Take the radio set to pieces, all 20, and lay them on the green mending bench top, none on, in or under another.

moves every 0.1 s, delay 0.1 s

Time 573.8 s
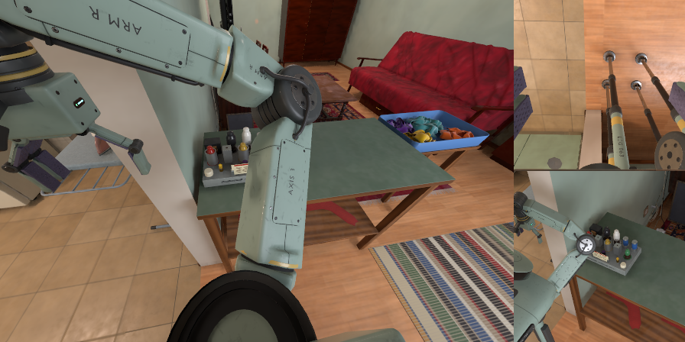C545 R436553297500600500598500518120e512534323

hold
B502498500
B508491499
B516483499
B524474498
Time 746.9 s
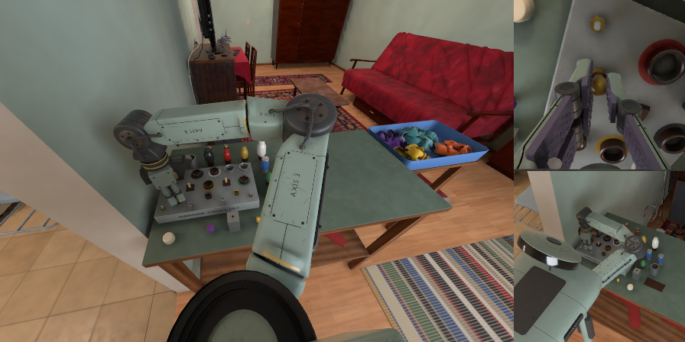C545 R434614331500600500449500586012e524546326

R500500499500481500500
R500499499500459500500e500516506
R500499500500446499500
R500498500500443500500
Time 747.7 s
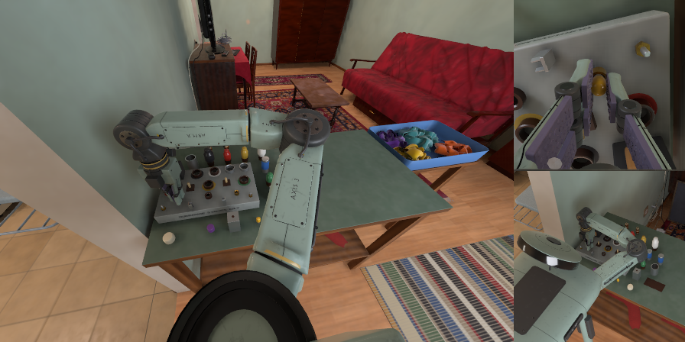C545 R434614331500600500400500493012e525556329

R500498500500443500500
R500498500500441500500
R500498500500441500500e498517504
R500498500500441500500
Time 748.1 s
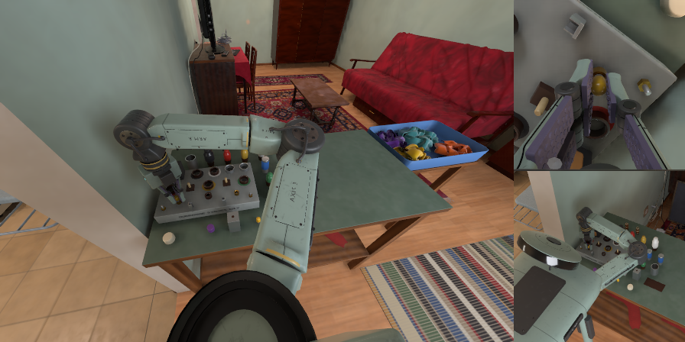C545 R434614331500600500438500422012e524563331

R500498500500442500500e501500500
R500498500500442500500e500494499
R500498500500442500500
R500498500500441500500
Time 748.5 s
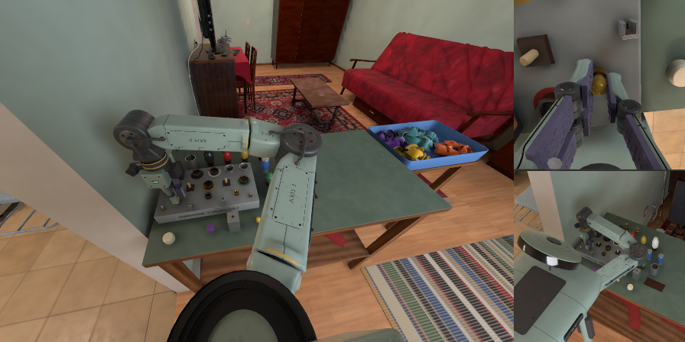C545 R434614331500600500516500401012e524565331

R500498500500441500500e501495499
R500498500500442500500
R500498500500441500500
R499498500500442500500e501495499
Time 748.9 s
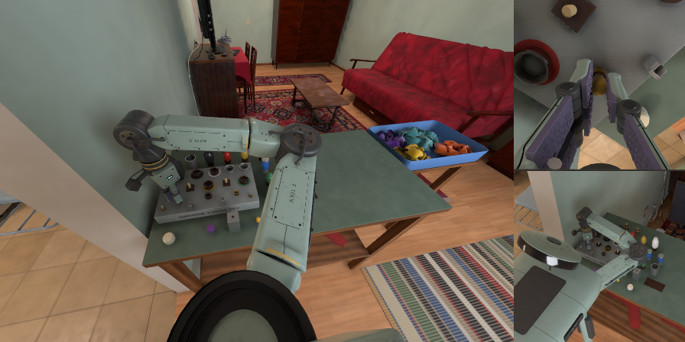C545 R434614331500600500584500446012e523566331

R499498500500442500500e502490498
R499498500500442500500
R500498500499443500500
R500498500500441500500e501496499
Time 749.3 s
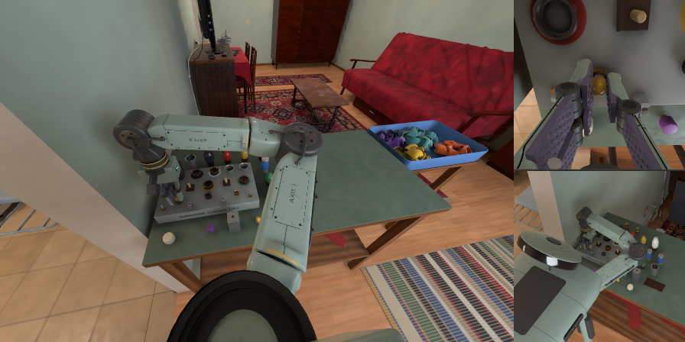C545 R434614331500600500597500525011e524565331

R499498499500441500500
R499498499500444500500
R500498499499461500500
R500498499500483500500
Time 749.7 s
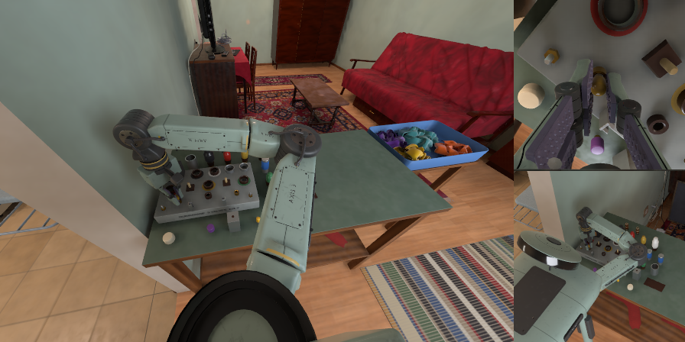C545 R434613331500600500546500589011e523566331

R500498499500496500500
hold
R500500500500500500500
hold
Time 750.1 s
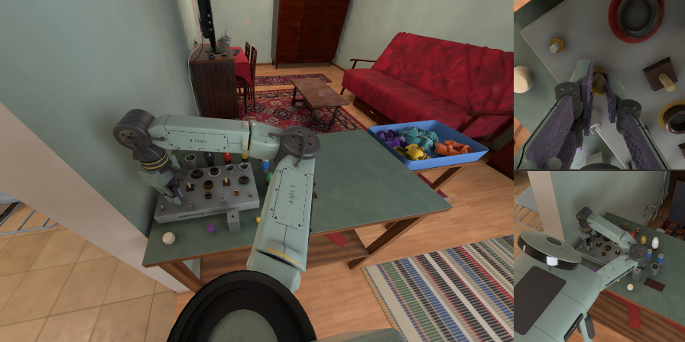C545 R434613331500600500532500595011e523568332

hold
hold
R500500500500500500510
hold
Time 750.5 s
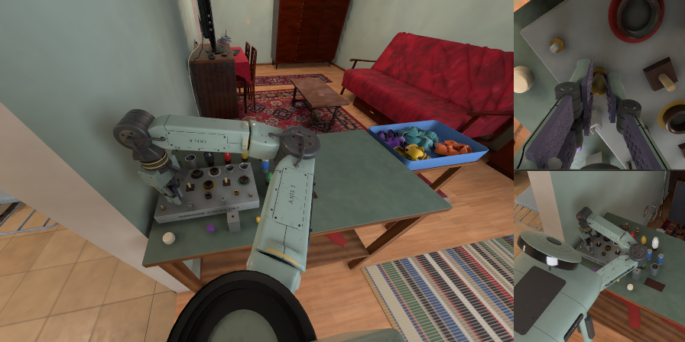C545 R434613331500600500532500595012e523568332

hold
hold
hold
R500499500500515500500
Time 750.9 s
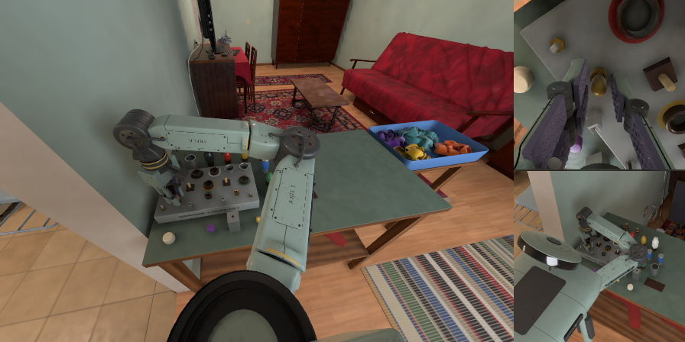C545 R434613331500600500532500595022e523568332

R500499499500538500500
R500499499500553500500
R500500499500557500500
R500500500500558500500
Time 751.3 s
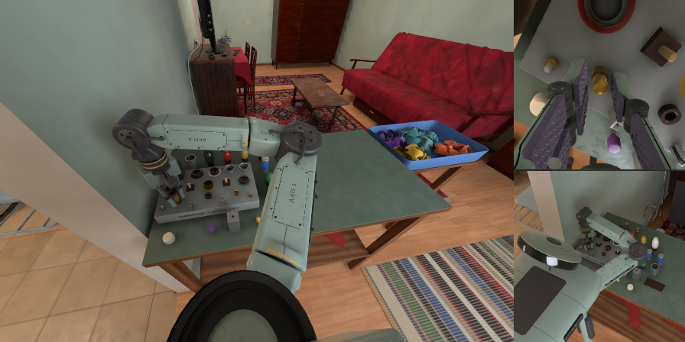C545 R434613331500600500577500564022e523565331

R500500501500559501500
R500500500500558501500
R500500500500558500500
R500500500500557500500
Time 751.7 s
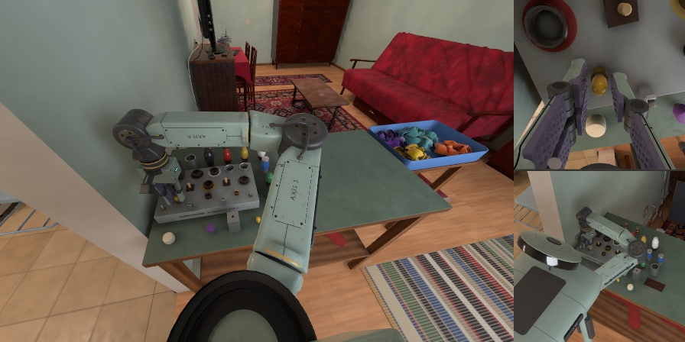C545 R434613331500600500599500486022e524558330

R500500500500558500500
R500500500500557501500
R500500500500558501500
R500500500500558500500e501497499
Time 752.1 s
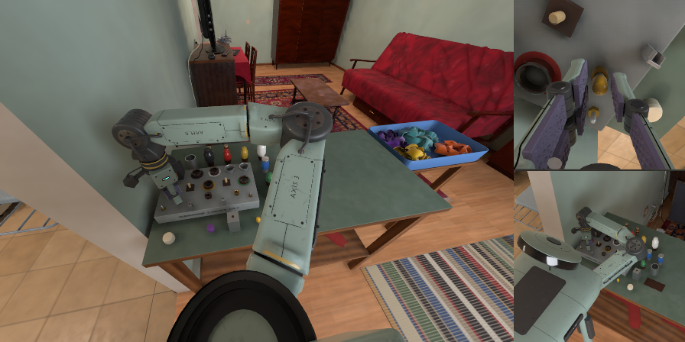C545 R434613331500600500557500418022e524551328

R500500500500558500500
R500500500500558500500e501506502
R500500500500558500500
R500501500500558500500e500498499
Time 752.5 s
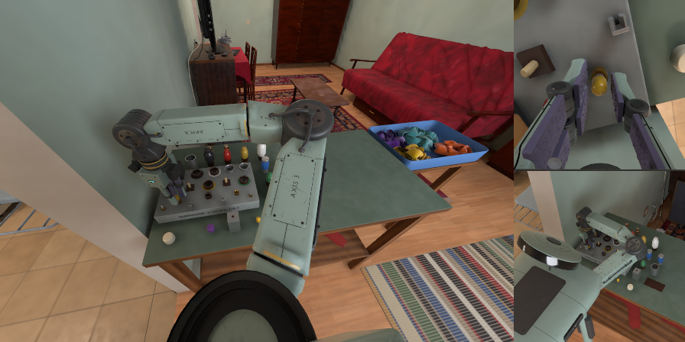C545 R434613331500600500477500403022e524550327

R500500500500558500500e502501500
R500500500500558500500e501500500
R500500500500558500500e502503501
R500500500500557500500e500501500
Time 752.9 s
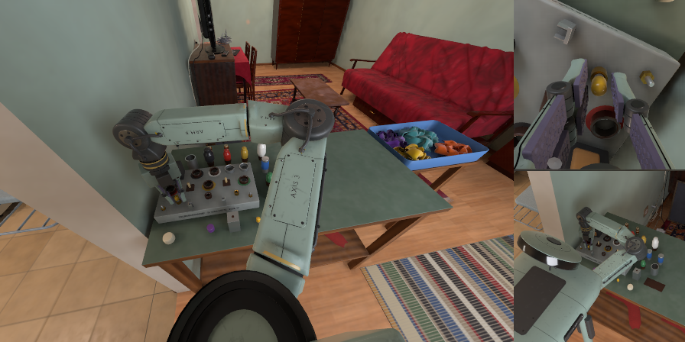C545 R434614331500600500412500452022e524550327

R500500500500558500500e500497499
R500500500500559500500e500500500
R500500500500558500500e500497499
R500501500500559500500e500504501
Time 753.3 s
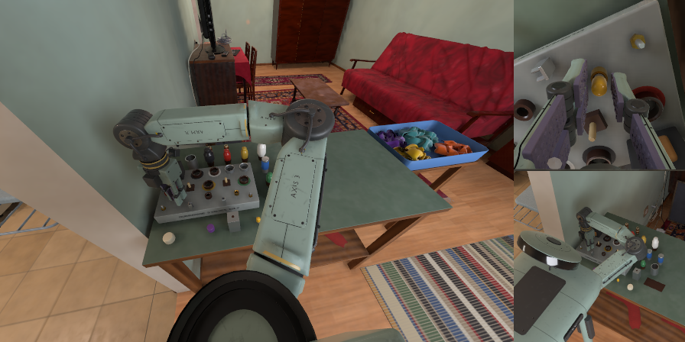C545 R434614331500600500405500532022e524550327

R500500500500558500500e499500500
R500500500500544500500
R500500500500521500500
hold
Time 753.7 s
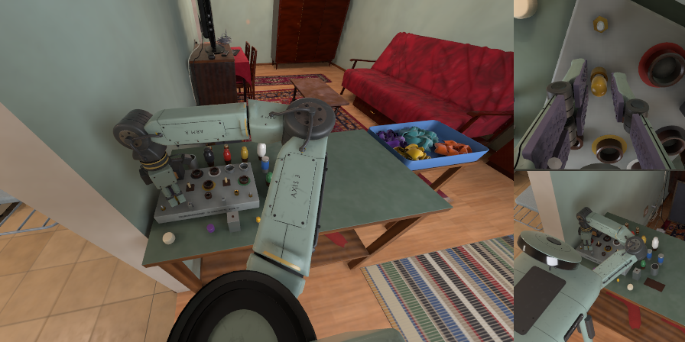C545 R434614331500600500448500585022e524549327

R500500500500500500487
hold
R500500500
hold
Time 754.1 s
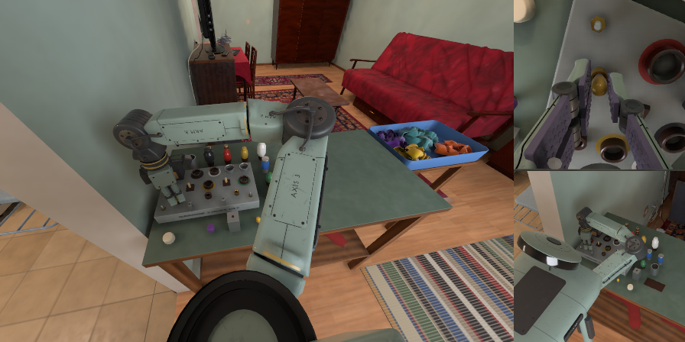C545 R434614331500600500449500586013e524548326

hold
hold
hold
R500500500500486500500e500508503
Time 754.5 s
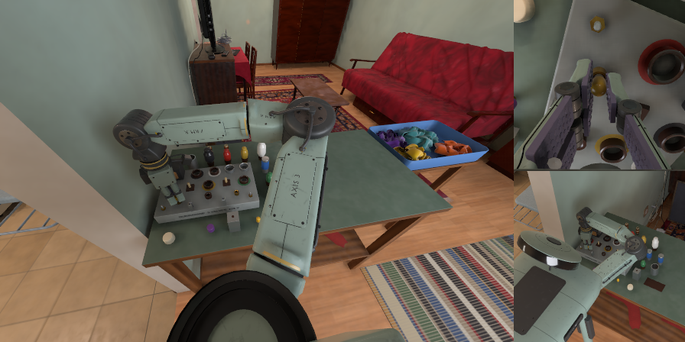C545 R434614331500600500449500586012e524548326

R500499500500463500500
R500499500500448500500
R500498500500442500500
R500498500500442500500
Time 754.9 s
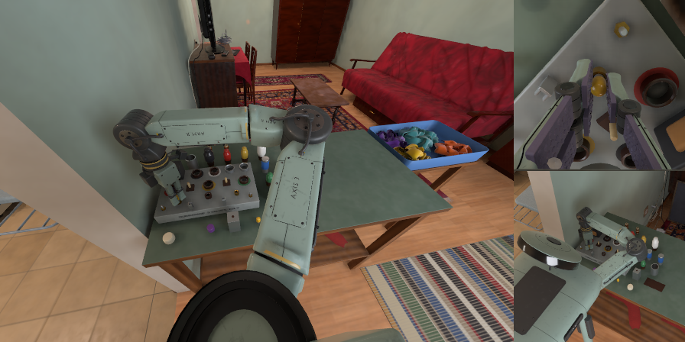C545 R434614331500600500412500547012e525553328

R500498500500442500500e499517505
R500498500500442500500
R500498500500443500500
R500498500500442500500
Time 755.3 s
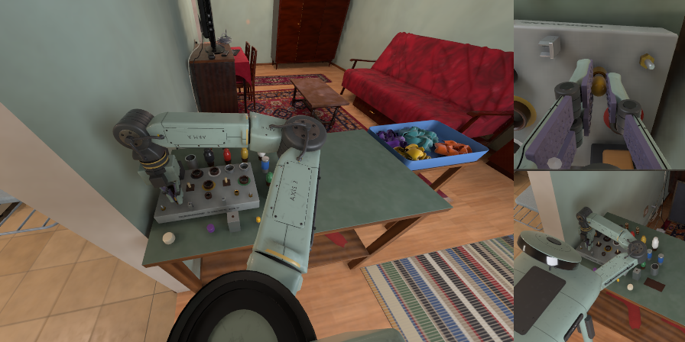C545 R434613331500600500406500467012e524560330

R500498500500441500500e498517504
R500498500500443500500
R500498500500443501500e500501500
R500498500500442501500e503493498
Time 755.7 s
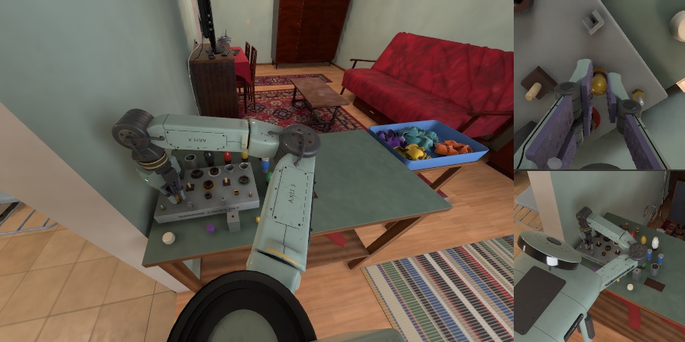C545 R434613331501600500461500408012e523566331

R500498500500442501500
R500498500500442500500
R500498500500442500500e499498500
R499498500500442500500
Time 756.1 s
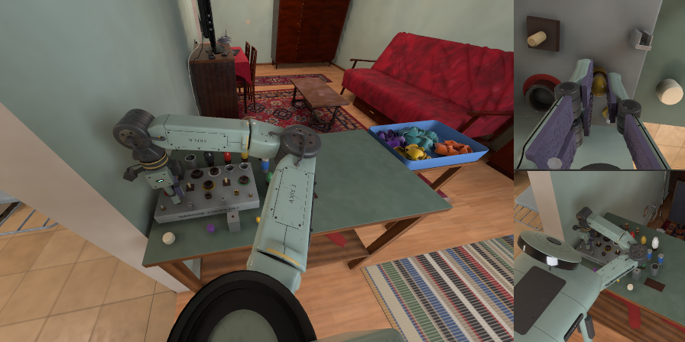C545 R434613331500600500542500409012e523567331

R499498500500441500500
R499498500500442500500e500495499
R500498500500442500500e501491498
R500498500500442500500
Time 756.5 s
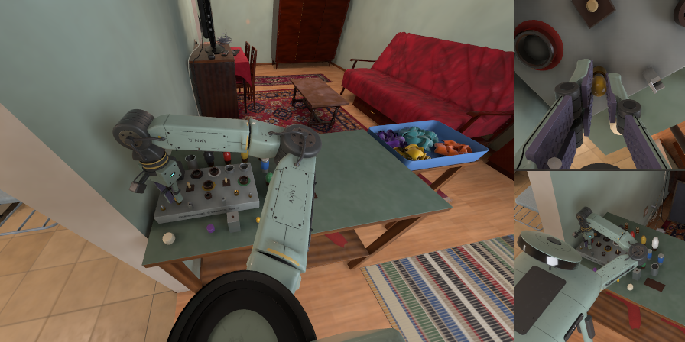C545 R434613331500600500595500470012e523566331

R499498500500442500500e500505501
R499498499500442500500e500495499
R499498499500443500500
R500498499500441500500
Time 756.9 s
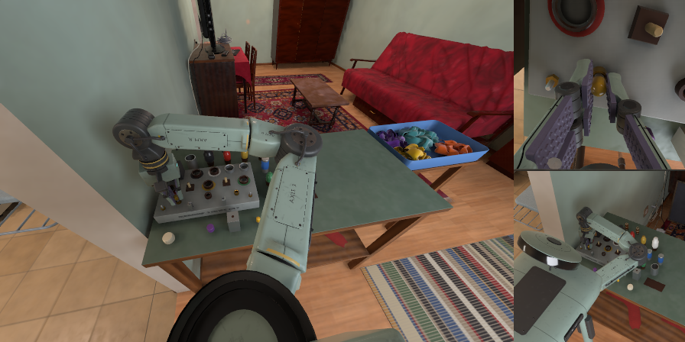C545 R434613331500600500587500549012e523565331

R500498499500441500500
R500498499500456500500
R500498499500478499500
hold
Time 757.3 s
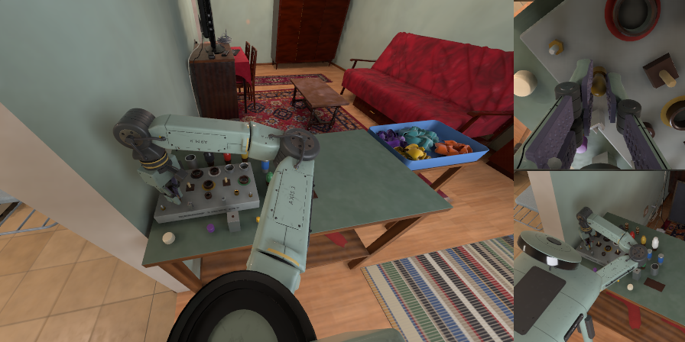C545 R434613331500600500534500594012e523569332

hold
R500500500500500500500
hold
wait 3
R500500500500500500514
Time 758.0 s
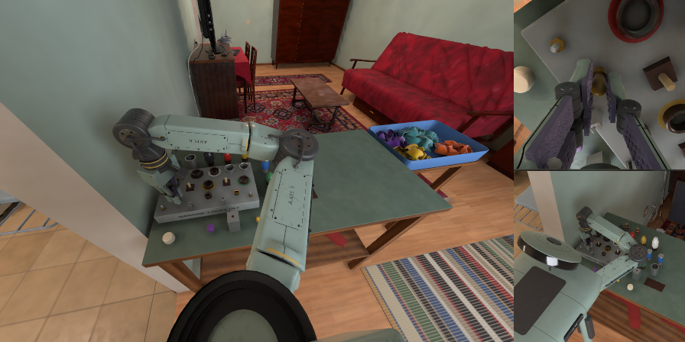C545 R434613331500600500532500595012e523569332

R500500500500500500510
hold
hold
R500499500500511500500
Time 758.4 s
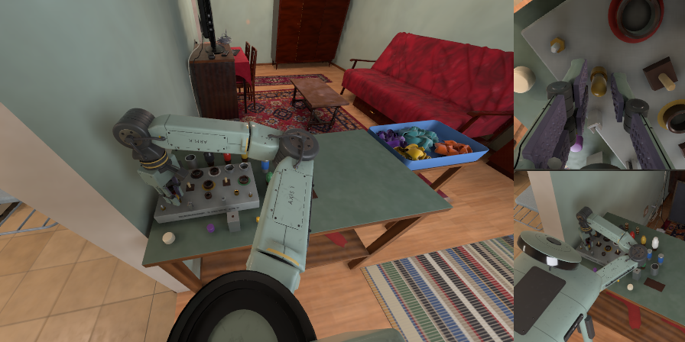C545 R434613331500600500532500595022e523569332

R500499499500533500500
R500499499500550500500
R500499500500557500500
R500499500500559500500
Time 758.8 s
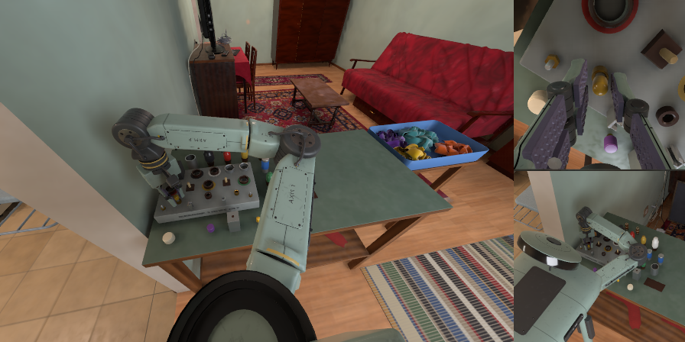C545 R434613331500600500574500567022e523567332

R500500500500558500500
R501500500500558500500
R500500500500558501500
R500500500500558501500
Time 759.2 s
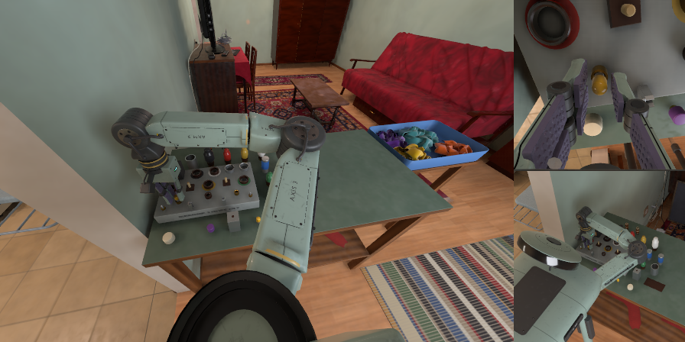C545 R434613331500600500600500491022e524560330

R500500500500558500500
R500500500500558500500
R500500500500559500500
R500500500500558500500
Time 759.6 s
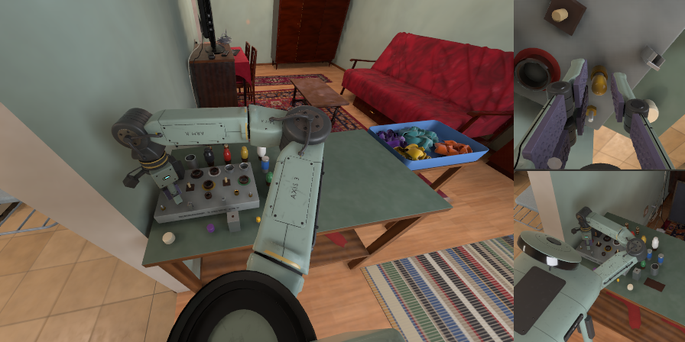C545 R434613331500600500559500420022e524554328

R500500500500557500500e501497499
R500500500500557500500e501501500
R500500500500559501500e501499499
R500500501500558500500e501500500
